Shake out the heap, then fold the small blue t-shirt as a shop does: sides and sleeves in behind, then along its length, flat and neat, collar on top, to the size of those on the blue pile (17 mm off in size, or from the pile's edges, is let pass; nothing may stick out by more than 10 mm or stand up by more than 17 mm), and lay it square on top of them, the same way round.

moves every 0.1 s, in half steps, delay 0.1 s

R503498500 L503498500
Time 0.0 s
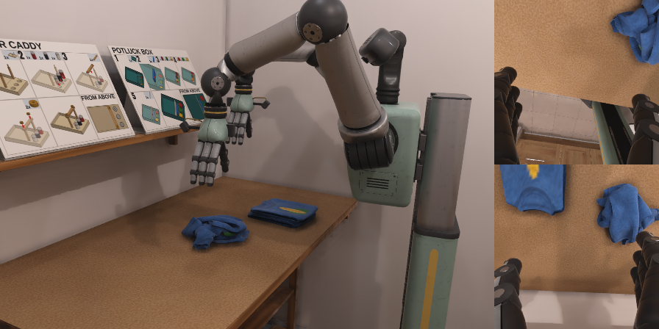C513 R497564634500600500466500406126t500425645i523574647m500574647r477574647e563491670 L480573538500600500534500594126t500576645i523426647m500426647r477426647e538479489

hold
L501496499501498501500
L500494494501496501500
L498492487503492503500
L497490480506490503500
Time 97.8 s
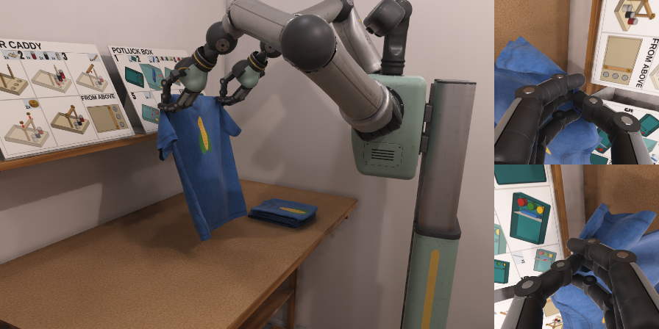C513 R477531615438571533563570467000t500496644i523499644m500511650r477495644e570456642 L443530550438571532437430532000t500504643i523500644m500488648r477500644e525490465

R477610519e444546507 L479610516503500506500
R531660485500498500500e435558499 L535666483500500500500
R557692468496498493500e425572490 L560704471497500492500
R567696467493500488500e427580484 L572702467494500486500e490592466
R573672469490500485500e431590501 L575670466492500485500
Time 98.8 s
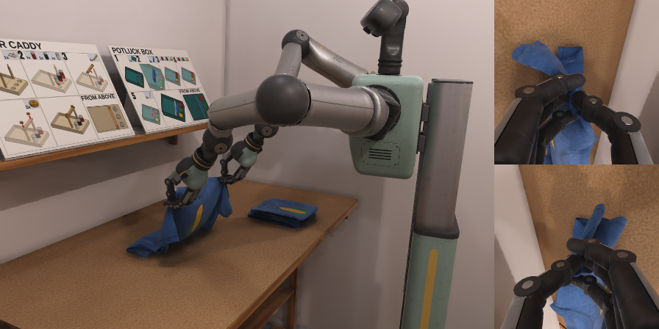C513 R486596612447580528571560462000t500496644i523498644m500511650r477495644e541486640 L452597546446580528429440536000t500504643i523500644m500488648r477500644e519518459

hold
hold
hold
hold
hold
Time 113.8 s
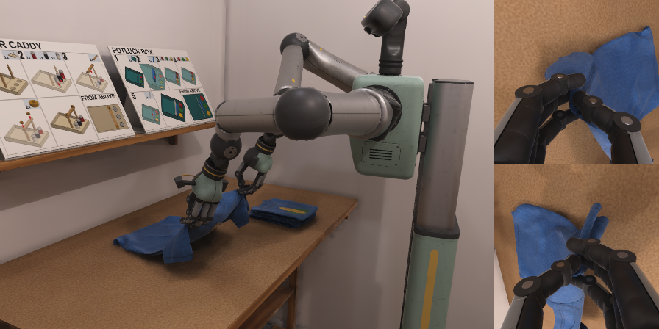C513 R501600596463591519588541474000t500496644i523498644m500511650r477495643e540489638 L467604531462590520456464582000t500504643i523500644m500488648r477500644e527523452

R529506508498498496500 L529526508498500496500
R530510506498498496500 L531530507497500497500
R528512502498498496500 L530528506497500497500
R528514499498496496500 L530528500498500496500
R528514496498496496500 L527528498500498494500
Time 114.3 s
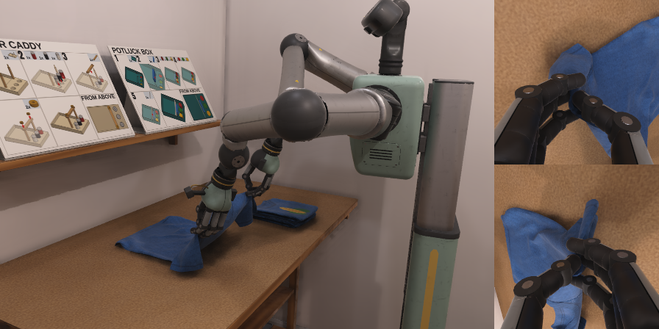C513 R507602598466592518589538475000t500496644i523498644m500511650r477495643e540489641 L473611532465592518455467583000t500504643i523500644m500488648r477500644e525524454

R528520496500496494500 L528528496500496494500
R530526498498496493500 L530526498498494496500
R530532498498496493500e491518495 L528526496497494494500
R527534498497496494500 L527524498498496493500
R527534495497496494500 L525522494500494494500
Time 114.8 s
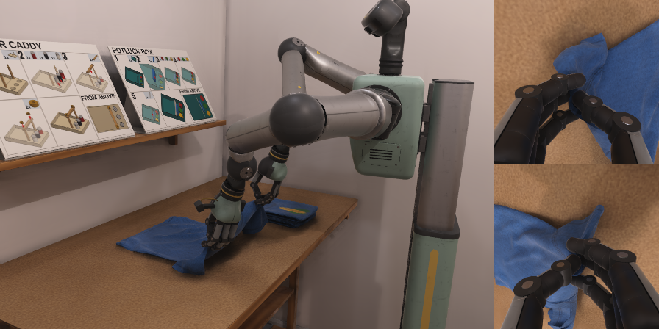C513 R515609596471594516592532478000t500496644i523498644m500511650r477495643e538493640 L481620531469594515450470581000t500504643i523500644m500488648r477500644e524526454

R525534494497498494500 L524522489500492494500
R522532491497498494500 L522520488500490492500
R519532488497500494500 L522520488500488492500
R518532487497500494500 L519516488498488493500
R519532485497500494500e487540496 L517514485498488493500e507514496
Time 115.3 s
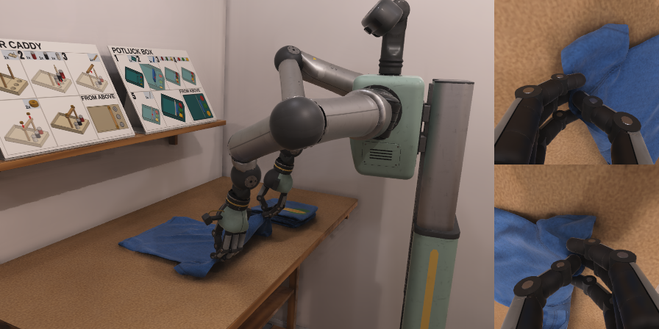C513 R521618594475596513594527480000t500496644i523498644m500511650r477495643e535500639 L486625529474596513443474578000t500504643i523500644m500488648r477500644e524527454

R522532485497500494500e486548503 L518514484501486493500
R522530485497500494500e489544500 L521516484501486493500
R522528485496504496500e491536497 L522512485498486493500
R524526487496508496500e493534493 L525512482498484493500
R525524485496508496500e492542503 L524512484501484493500
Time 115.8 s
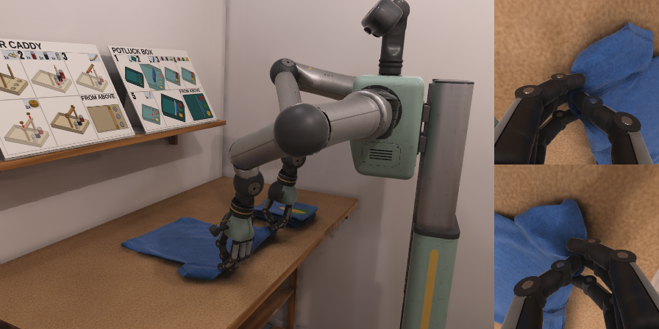C513 R526627590480597510595521479000t500496644i523498644m500511650r477495643e532511638 L491630524479597511432478570000t500504643i523500644m500488648r477500644e526530452

R525520485496508496500e493550504 L524510487500486494500
R521516487496508496500e496538502 L519506488498490496500
R515510492e497522500 L515502492500494497500
Re499508501 L511500497500496497500
R504500498
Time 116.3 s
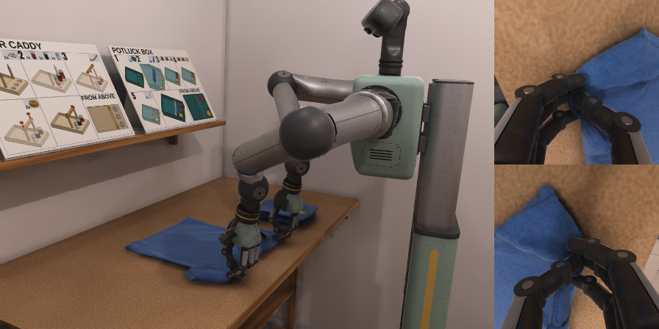C513 R532633586485599508594517471000t500496644i523498644m500511650r477495643e530520639 L497633520484598508422482561000t500504643i523500644m500488648r477500644e529531450

R501498501500502500500 L501498501500500500500
R501498501
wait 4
L501498501
hold
hold
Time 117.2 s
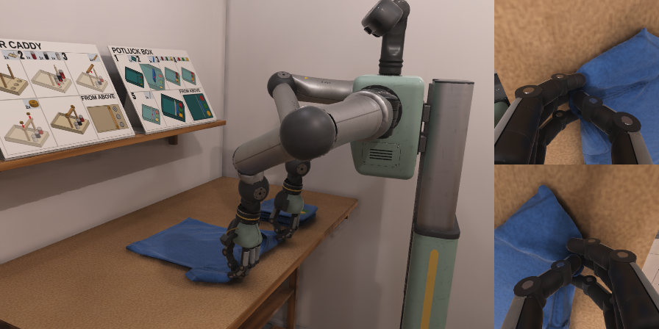C513 R532633586485599508594517470000t500496644i523498644m500511650r477495643e530520638 L497633520484598508422483560000t500504643i523500644m500488648r477500644e529531450

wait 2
R506500500502502504500 L504500501503498506500
R507500498503504508500 L507500501509496511500
R508502497503504511500 L510502498512494517500
R510502498503506514500 L511502497513492521500
R510504498505508515500 L511500500515492522500
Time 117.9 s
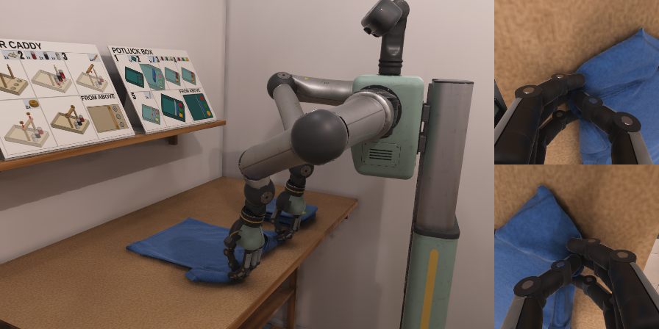C513 R532634585480598510592522468000t500496644i523498644m500511650r477495643e530521635 L498634520477596512422474557000t500504643i523500644m500488648r477500644e536532447

R507504498505508515500 L511500500515492522500
R507502498506508514500 L510502498515492522500e564496475
R507502498505508513500 L508500497515494519500
R506502497503506511500e502514472 L506500497510496515500
R504500498502504507500e501518484 L503498500507496512500
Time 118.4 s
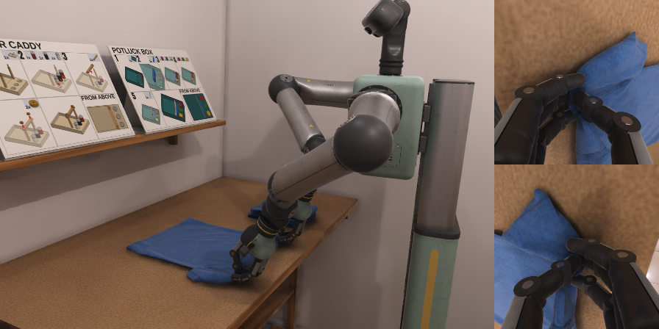C513 R534635585469594516586535463000t500496644i523498644m500511650r477495643e531522624 L500635519458588522425452546000t500504643i523500644m500488648r477500644e553533440

R503500500502502504500 L504498501e508494497
Le499492499
hold
hold
hold
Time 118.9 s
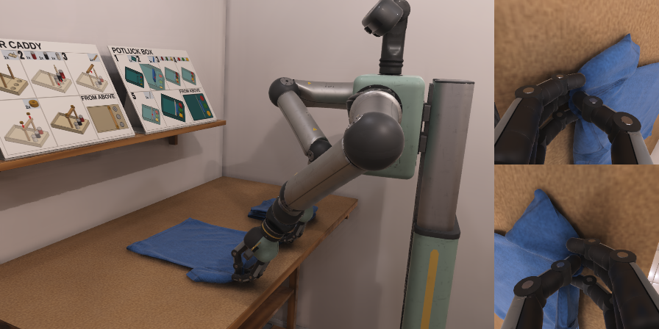C513 R534635584466592518584539462000t500496644i523498644m500511650r477495643e531525621 L500635519453585524427447543000t500504643i523500644m500488648r477500644e555531439

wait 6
R504498501t500510495i500501500m500485494r500501500 L503496500t500492496m500513495
R504496501t500504497i500505501m500490495r500506501e499506507 Lt500498498i500496501m500509496r500496500
R506494500t500499500i500506503m500493497r500509503 L506496500t500503501i500493503m500506498r500493502
Rt500493501i500510503m500498497r500514503 L506496500t500510502i500488503m500500498r500488502
R506496500t500495501i500505502m500495497r500510503 L504494498t500507502i500493502m500503498r500493502
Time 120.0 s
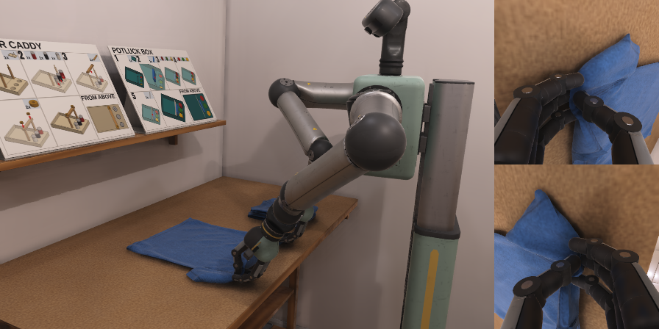C513 R534634584466592518584539462000t500495644i523502645m500512649r477499644e531525622 L500634519453585524427447543000t500505643i523497645m500488648r477497645e556532439

R506496500499500499500t500492501i500506501m500498497r500511502 L506496497t500509501i500493501m500499498r500493501
R506496500t500496501i500502501m500498498r500503501 L507496498t500504500i500498500m500499499r500498500
R506496500500500497500t500493500i500505500m500503499r500504500e500490500 L507496498t500505500i500495500m500495500r500495500
R507496498498500496500t500498500i500503500r500501500e501484499 L507494498t500502500i500498500m500497501r500498500
R508494497t500496500i500505500m500506501r500504500 L508494497t500504500i500495500m500495500r500495500
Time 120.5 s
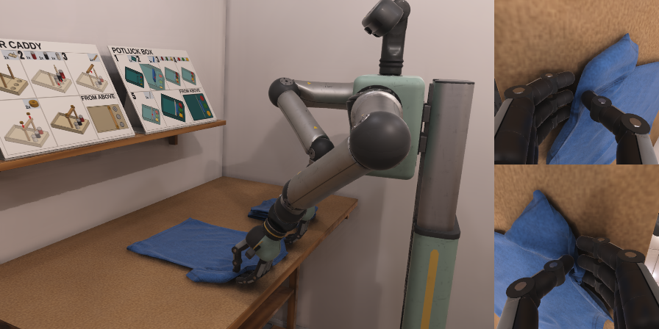C513 R535634584467593518584537462004t500487645i523510647m500509646r477511647e531524622 L501633518453585524427447543009t500515645i523488646m500488646r477488646e558531438

R510494498497500497500t500499500i500502500m500503501r500502500 L508494497t500502500i500497500m500497500r500497500
R510492498497500494500t500496500i500505500m500505501r500504500 L508492497t500505500i500494500m500495500r500494500
R508492500497500494500t500499500i500502500m500502501r500502500 L507492498498500496500t500502500i500498500m500498500r500498500
R508486500496500493500t500496500i500505500m500505500r500505500 L507486498494500489500t500505500i500495500m500495500r500496500
R508478500495500490500t500499500i500501500m500501500r500501500 L507480496491500483500t500502500i500498500m500498500r500498500
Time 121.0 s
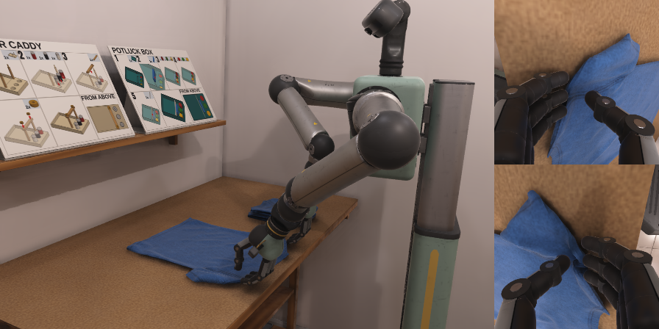C513 R537632583471594515586533461014t500483645i523515647m500515647r477515647e531522624 L503632517454585524426448543019t500519645i523482647m500482646r477482646e561530437

R510470501494500489500t500496500i500504500m500504500r500504500e502462524 L507472496490500482500t500505500i500495500m500495500r500495500
R510464504494500489500t500499500i500501500m500501500r500501500e504446528 L504464496490500482500t500502500i500498500m500498500r500498500
R504458507491500486500t500495500i500504500m500504500r500504500e506456547 L497458497489500479500t500505500i500495500m500495500r500495500
R498454511491500483500t500499500i500501500m500501500r500501500 L490456499487500476500t500502500i500498500m500498500r500498500
R492452517492500485500t500496500i500504500m500504500r500504500 L484450502485500478500t500505500i500496500m500495500r500495500
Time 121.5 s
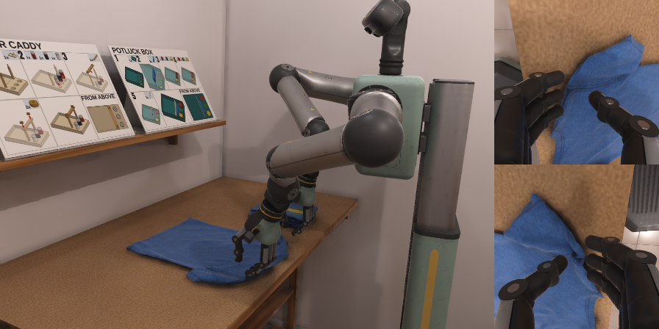C513 R539625583479597511588523460020t500480645i523518647m500518647r477519647e531513633 L504626516467593518420462547027t500523645i523478647m500478646r477478646e553530439

R492456517493500488500t500499500i500501500m500501500r500501500 L483450503488500481500t500502500i500499500m500498500r500498500
R493464513494500489500t500496500i500504500m500504500r500504500 L484458502491500486500t500504500i500497500m500497500r500497500
R496474507497500492500t500493500i500507500m500507500r500506500 L490472502493498490500m500498500r500498500
R499488504 L496486502
hold
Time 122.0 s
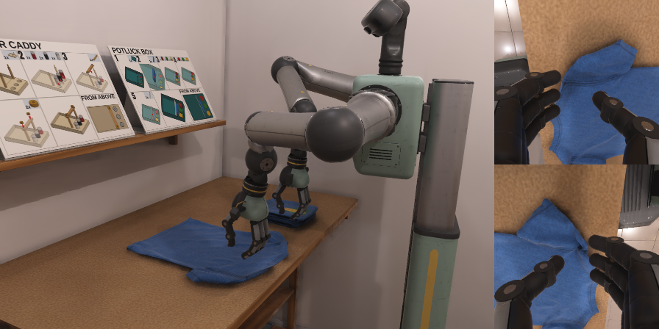C513 R537614587492600504591509458031t500475646i523523647m500524647r477524647e534507647 L500614516483598508415482550037t500528645i523473647m500473647r477473647e539530445

Li500499500
hold
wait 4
Rt500498500i500502500m500501500r500503500
Rt500489502i500514502m500510502r500514502
Rt500473504i500540501m500526503r500541500
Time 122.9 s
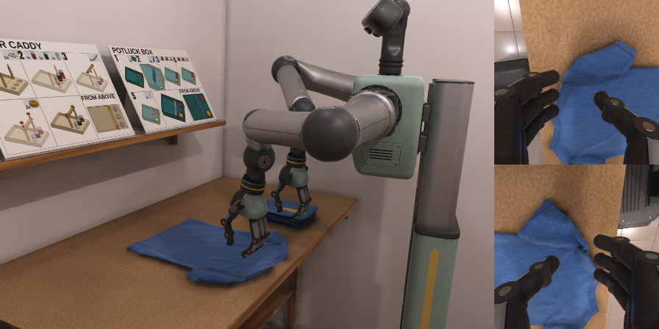C513 R537613587493600504591508458040t500470646i523528647m500528647r477528647e534507648 L499613516484598507415482549039t500529645i523472647m500472647r477472647e538530445

Rt500462501i500564487m500538501r500564487
Rt500465498i500557481m500536497r500558481
Ri500535482r500530487
Rt500486496i500515489r500513491
Ri500507495r500507494
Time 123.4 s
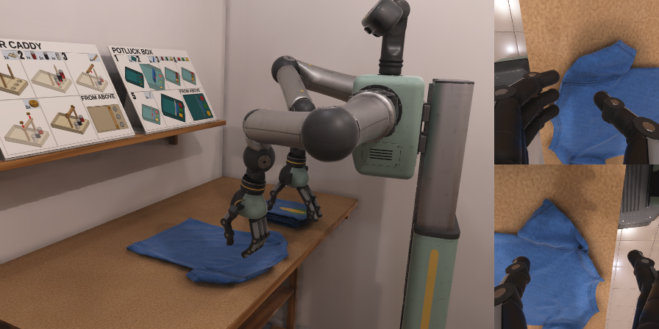C513 R537613587493600504591508458122t500431647i523596634m500571648r477596635e534507648 L499613516484598507415482549039t500529645i523472647m500472647r477472647e538530445

hold
Rt500498499 Lt500502500i500498500m500499500r500498501
Rr500501499 Lt500511503i500484503m500489503r500484503
Lt500527504i500460501m500473504r500460501
Lt500538501i500445493m500462501r500445492
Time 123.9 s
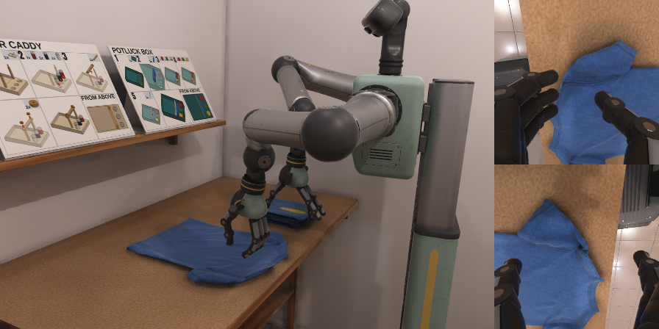C513 R537613587493600504591508458126t500425645i523603629m500574647r477603629e534507648 L499613516484598507415482549044t500532646i523468648m500470647r477468648e538530445

Lt500535498i500444481m500465497r500444481
hold
Lt500514496
Li500492493r500492493
hold
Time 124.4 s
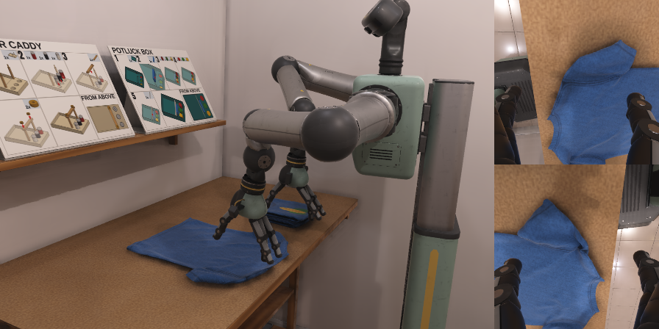C513 R537613587493600504591508458126t500425645i523603629m500574647r477602629e534507648 L499613516484598507415482549125t500570647i523403634m500428647r477403634e538530445

R497498506499502501500t500502500m500498500 L503498506500504500500t500500499m500502499
R485496516497510503500t500504501i500499501m500494502r500499501 L505494518499510499500t500497501i500499500m500506502r500499500
R471494528497518503500t500501500i500499500m500499500r500500499 L507492534497516500500t500499500m500500499r500499500
R454494537497526506500t500503500i500499500m500498500r500500499 L510492548494522500500t500497500m500501500
R445492541496532507500t500505499i500501499m500495499r500501499 L513492556493528499500t500494499m500504499
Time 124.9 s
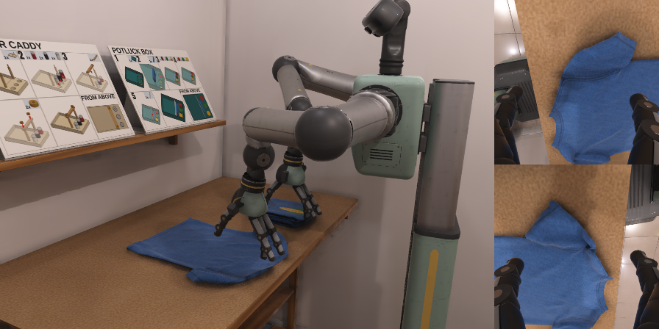C513 R534613589492600503588509454126t500427645i523602629m500571647r477602630e535507652 L500613518485599507417483554126t500573645i523397629m500430648r477397629e534530447

R443492543496534507500t500504499m500492499 L516492559493530499500t500493500i500499499m500504500e429492549
R446494543496534507500t500505499m500495499 L517494557493528499500m500505500
R446494543496534507500t500507500m500496500 L516494559494528500500t500494500m500507500
R445494541496532507500t500509500m500494500e512500531 L518496560493528499500t500492500m500509500e432456573
R443494540496532507500t500509500m500491500e511500524 L518496563492530500500t500492499m500510499e432436581
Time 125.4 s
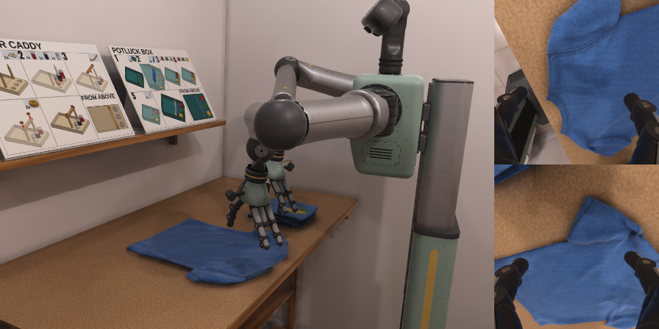C513 R517612601487599503567511427111t500434645i523603629m500563646r477603629e538508663 L503611535487599505436488576111t500565645i523399631m500436647r477397629e516529461

R445496536496534507500t500508500m500489500e508504521 L516494562492530500500t500493499m500510499e439440588
R444498533496534507500t500507500m500490500e505508515 L522498562493528499500t500494500m500510500e448448591
R447498530496532507500t500506500m500495500 L522498562493528499500t500494500m500504500e456442596
R447496527495532509500t500507500m500495500 L523496560493528499500t500493500m500505500e465444599
R448496526495532509500t500507500m500495500 L523496560494530497500t500492500m500505500e475460594
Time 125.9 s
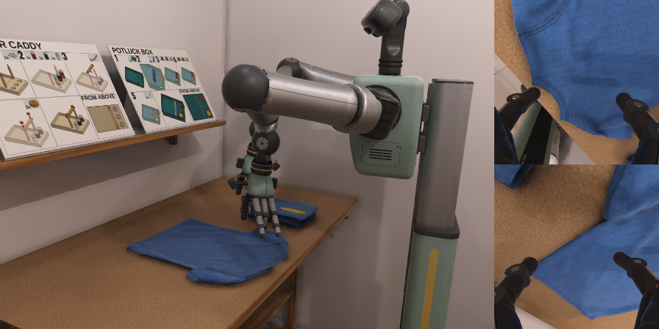C513 R501611610482598504541511409087t500445645i523603629m500550646r477603629e540509668 L508611552489599501459495591087t500555645i523399631m500450647r477397629e500512486

R450498524495532509500t500508500m500495500 L525500561494532497500t500491500m500505500
R446502523495534509500t500508500m500493500 L525504564496532496500t500491500m500505500
R446508523492532509500t500508500 L525506564496532496500t500492500m500505500
R447510524492532509500t500507500m500493500 L528510564496532496500t500493500m500505500
R450512524492532509500t500507500 L528512564496532496500t500494500m500505500
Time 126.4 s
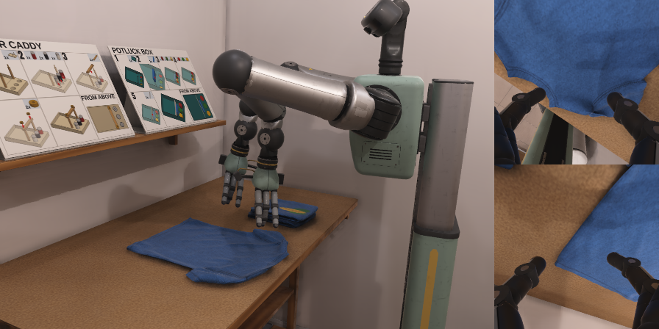C513 R487611616477597505513508401071t500454645i523603629m500543646r477603629e539512669 L513612567491600498484500599071t500545645i523399631m500456646r477397629e494507511

R448514520493532510500t500508500m500493500 L529516566496534496500t500493500m500505500
R448518517493532510500t500509500 L529518568497534497500t500496500m500505500
R451520517492532509500t500506500m500493500e491524486 L529520568496532496500t500495500m500505500e506510588
R452524519492532509500t500505500 L529522566496532496500t500495500m500505500
R452524519493530510500t500505500m500494500 L529524566497532497500t500495500m500505500
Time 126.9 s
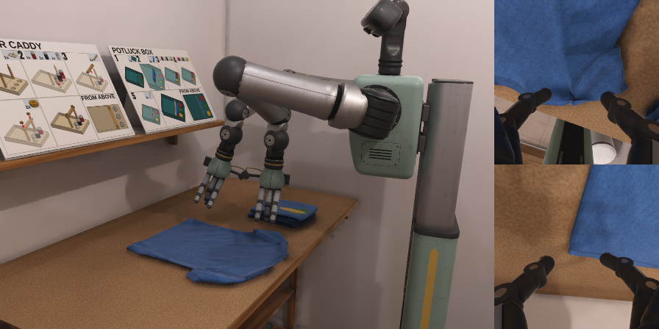C513 R472616621471596506482501402052t500465645i523603629m500535647r477603629e537519668 L520616585494600496516505599056t500537645i523399631m500463647r477397629e493510535

R458524518495528509500t500506500m500495500 L527524561497530497500t500495500m500505500
R462520514493526507500t500506500m500495500 L524520553497526497500t500494500m500505500
R472516512495520506500t500506500m500495500 L520516540497520497500t500494500m500505500
R483508509499512504500t500505499m500495500 L514508526499512499500m500505500
R494504503t500503499m500498499 L509502511500506500500t500495499i500499499m500506499r500501501
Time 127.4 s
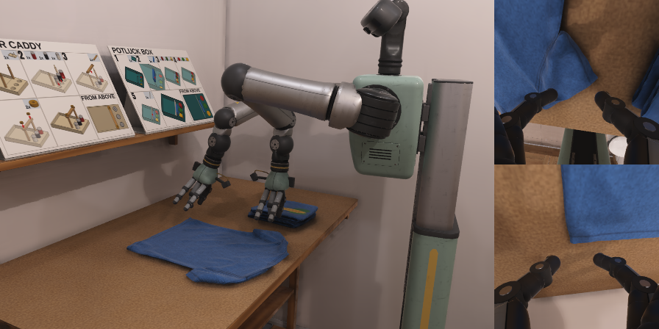C513 R459623627467594508456492411036t500472645i523603629m500526647r477603629e535526664 L527623602496600493544508590041t500530645i523399631m500471647r477397629e497514554

Rt500506498i500497502m500492498r500497502 Lt500499499m500501500r500501500
R503498497499500501500t500502500i500499500m500498500r500500501 Li500498498m500501500
Rt500503499i500499501m500495499r500499501 Lt500501500r500499499
Rt500499501i500502499m500502501r500502499 Lr500498498
Li500497497
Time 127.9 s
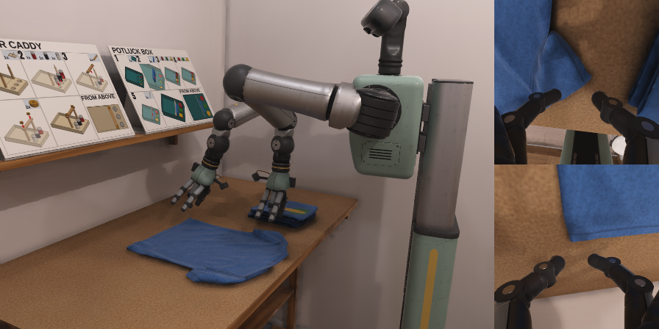C513 R458624627466594508454491412025t500477644i523601630m500520646r477602630e535527664 L528623604496600493546508588034t500527645i523399631m500475646r477401632e498515556

Lr500496496
R501496496 L503500497r500497498
hold
Lr500496497
L501498499r500498498
